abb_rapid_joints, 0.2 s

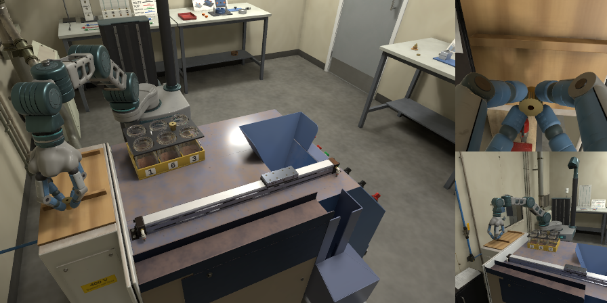R joints 32 -10 40 50 0 78 -70, 695 -294 142, 18 -7 -98, 67 74 7, 19, tips 0 -19 157, 19 0 157, 0 19 157, -19 0 157. Torso joints 596. Base. Camera 1316 -131 696, -72 32 -62, 40 92 1
MoveAbsJ [32.2,-9.6,40.5,50.3,-0.1,77.9,-69.6], vmax, fine, tool0;
g_MoveTo 19.1;
Set_thumb [0.0,-18.9,157.1];
Set_index [19.3,0.0,156.7];
Set_middle [0.0,19.2,157.3];
Set_ring [-19.3,0.0,156.7];
Set_torso [595.5];
Set_base [0.0,0.0,0.0];

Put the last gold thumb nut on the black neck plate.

MoveAbsJ [35.7,-16.9,29.3,65.1,-3.1,74.5,-70.6], vmax, fine, tool0;
g_MoveTo 4.4;
Set_thumb [0.0,-10.1,153.0];
Set_index [7.8,0.0,151.0];
Set_middle [0.0,5.7,150.9];
Set_ring [-8.0,0.0,151.2];
Set_torso [594.7];
Set_base [-0.1,0.0,0.0];
